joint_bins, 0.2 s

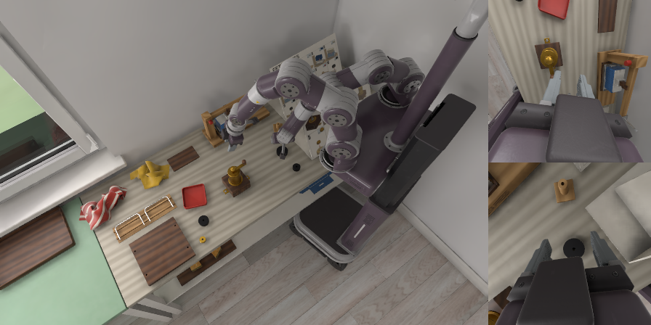R joints -57 60 36 59 -46 41 138, 381 113 84, 35 -32 -88, -66 -75 0, 78. L joints 27 15 33 99 1 17 34, 438 379 290, 25 12 -96, 86 -48 16, 34. Torso joints 836. Base. Camera -148 788 1345, 39 -32 -86, -72 -69 -7

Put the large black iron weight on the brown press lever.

121 144 125 116 130 129 133 212 134 128 118 125 129 167 121 93 128 128 128 128
